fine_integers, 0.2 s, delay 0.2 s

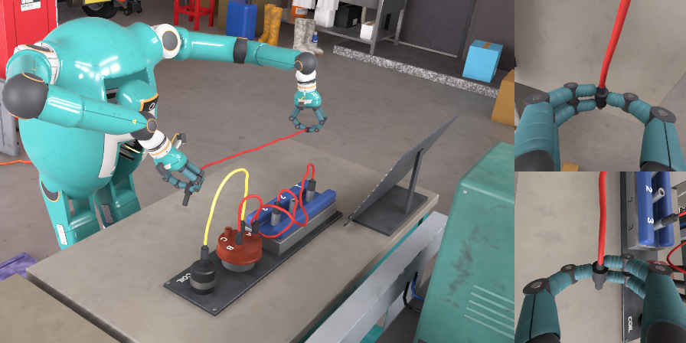R 416 -59 133, 29 50 -82, 93 4 36, 13, tips 0 -17 129, 12 11 131, -12 14 131. L 438 519 132, 15 9 -99, -97 -20 -16, 12, tips 0 16 129, 12 -13 130, -12 -13 131. Base. Camera 1305 -1166 922, -47 76 -45, 82 57 10
41553,-5903,13280,-18974,-21788,-9009,1262,0,-1711,12902,1151,1084,13141,-1151,1438,13087,43804,51888,13173,-23180,18687,-838,1153,0,1590,12945,1151,-1282,12966,-1152,-1262,13098,0,0,0

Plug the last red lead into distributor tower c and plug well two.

42659,-6073,15328,-17563,-18679,-13348,0,0,-111,12004,1151,-217,12349,-1152,90,12375,44683,48907,15388,-24639,17685,-3562,0,0,241,12095,1151,-330,12418,-1152,88,12247,-18,15,0
